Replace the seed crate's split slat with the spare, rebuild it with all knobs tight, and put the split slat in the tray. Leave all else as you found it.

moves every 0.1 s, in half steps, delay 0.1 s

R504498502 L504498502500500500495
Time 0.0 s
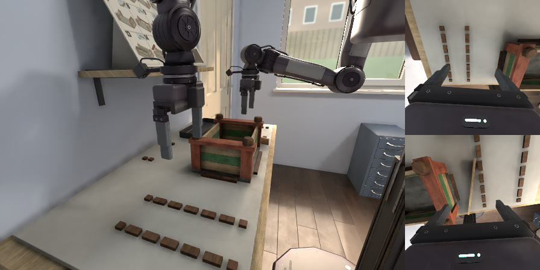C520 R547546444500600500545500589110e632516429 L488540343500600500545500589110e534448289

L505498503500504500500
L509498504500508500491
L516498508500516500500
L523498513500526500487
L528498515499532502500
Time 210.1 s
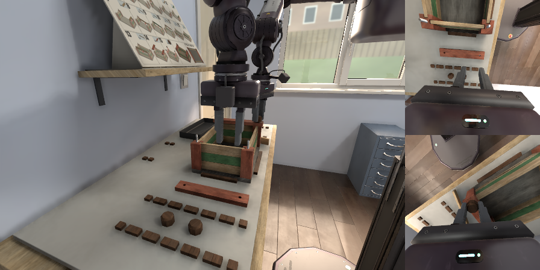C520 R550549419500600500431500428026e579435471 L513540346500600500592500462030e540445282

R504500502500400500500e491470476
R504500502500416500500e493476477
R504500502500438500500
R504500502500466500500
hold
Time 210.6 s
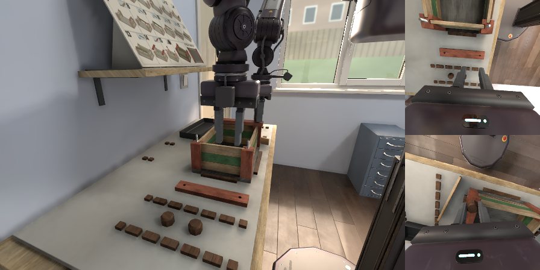C520 R550549419500600500499500400026e578427466 L513540345500600500592500462030e540445282

hold
R504500502500502500514
R504500502500502500512
hold
hold
R502498501500502500500
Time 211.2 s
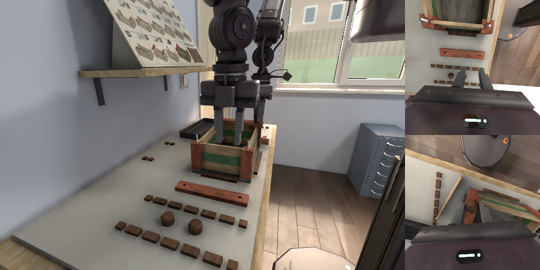C520 R550549419500600500501500400038e578427465 L513540345500600500592500462030e540445282

R503498499500520500500
R503498499500542500500
R504498502500568500500
R504498502500590500500e504528520
R504500502500600500500e505530518
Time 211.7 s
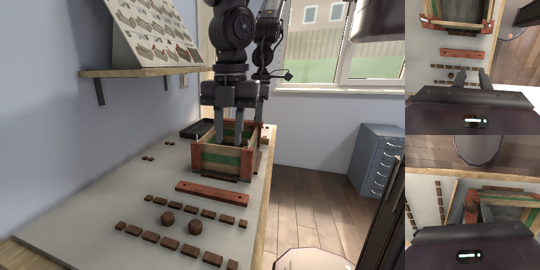C520 R550549419500600500470500405038e578430468 L513540345500600500592500462030e540445282

R502500501500604500500e505534518
R503498499500602500500e507536519
R502498501502602501500e506534516
R504500502500602500500e508534512
R504500502500602500500e508532512
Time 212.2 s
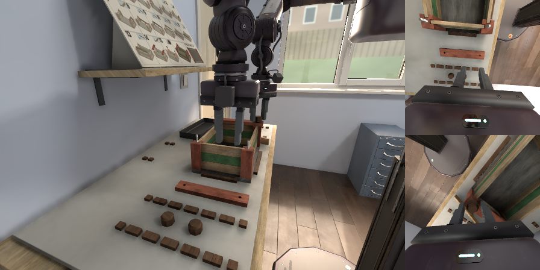C520 R550549419500600500404500471038e580439473 L513540346500600500592500462030e540445282

R502500501500604500500e507532510
R502500501500602500500e507532508
R504498502500602500500e507530508
R504498500500602500500e507528508
R504498500500602500500e506530505
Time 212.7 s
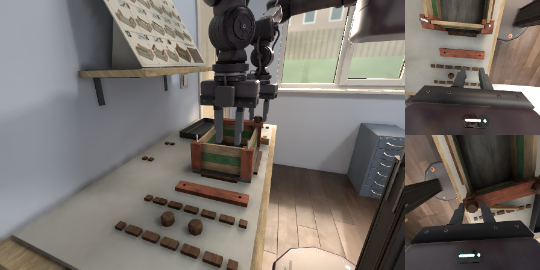C520 R550549419500600500423500564038e583448477 L513540346500600500592500462030e540445282

R504498500500600500500e507528503
R502500501500584500500
R502500501500560500500
R502500501500532500500
R504498502500510500500
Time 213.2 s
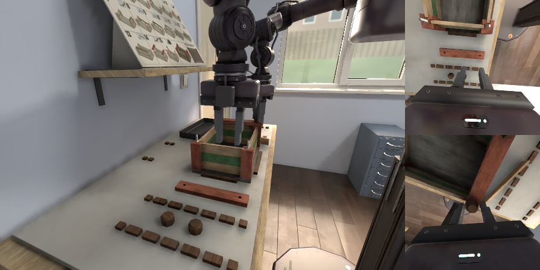C520 R550549419500600500494500600038e585454478 L513540346500600500592500462030e540445282

hold
hold
R503498499500500500462
hold
hold
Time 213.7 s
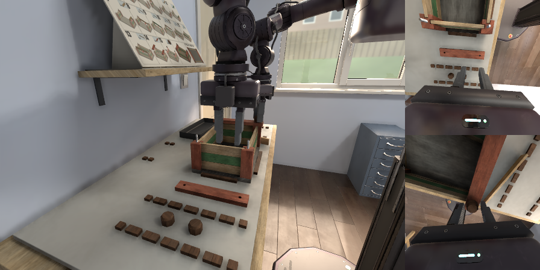C520 R550549419501600500499500600038e585455478 L513540346500600500592500462030e540445282

hold
hold
hold
R502498501499498502500
R504498502499480502500
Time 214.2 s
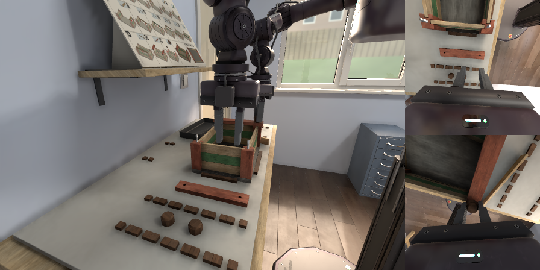C520 R550549419501600500499500600026e585455478 L513540346500600500592500462030e540445282

R504498502500458500500
R504498502500432500500e492478494
R504498502500408500500e490472493
R504498502500398500500e489472491
R504498502500398500500e491472491
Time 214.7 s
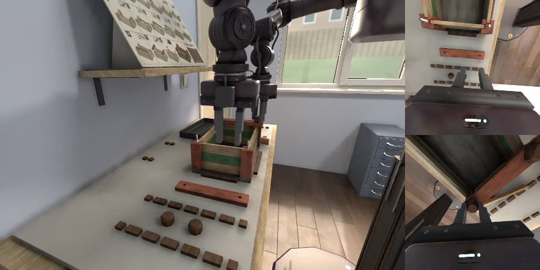C520 R550549419500600500443500582026e584451478 L513540345500600500592500462030e540445282

R504500502500398500500e490470489
R504500502500398500500e491470487
R504500502500398500500e491472485
R504500502500398500500e490470484
R502500501500398500500e490470484
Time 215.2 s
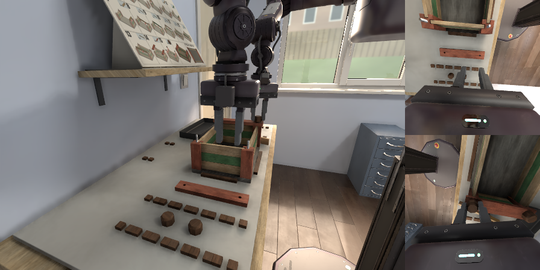C520 R550549419500600500400500498026e581442475 L513540345500600500592500462030e540445282

R502500501500398500500e490470482
R502500501500396500500e491470481
R502500501500396500500e491470481
R502500501500398500500e491468476
R502500501500400500500e492468474
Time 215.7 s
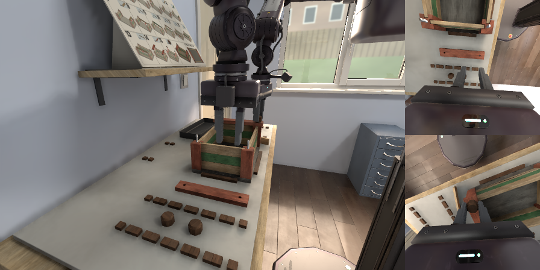C520 R550549419500600500446500416026e579434470 L513540346500600500592500462030e540445282

R502500501500418500500e494476480
R502500501500440500500e495482482
R502500501500466500500
hold
hold
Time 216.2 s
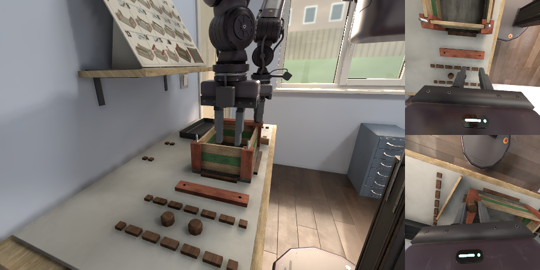C520 R550549419500600500501500400026e578427465 L513540345500600500592500462030e540445282

hold
R502500501500500500515
R502500501500500500512
hold
hold
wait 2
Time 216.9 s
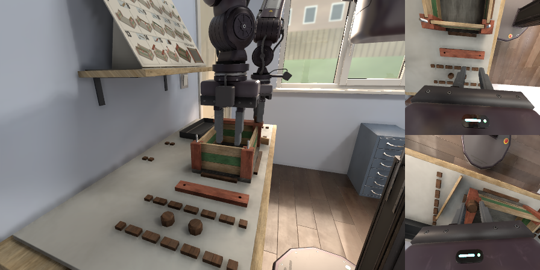C520 R550549419500600500502500400038e578427465 L513540346500600500592500462030e540445282

R504498500500512500500
R504498500500532500500
R504498502500556500500
R504500502499580502500
R504500502499596502500e504532520
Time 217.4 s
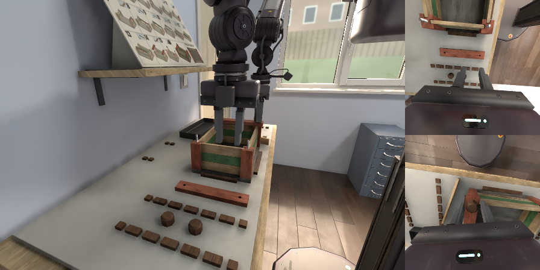C520 R550549419500600500478500403038e578430467 L513540345500600500592500462030e540445282

R504500502500602500500e504532515
R502498501500602500500e504534515
R502498501500602500500e506534516
R504498502500604500500e507534514
R504500502500604500500e508534512
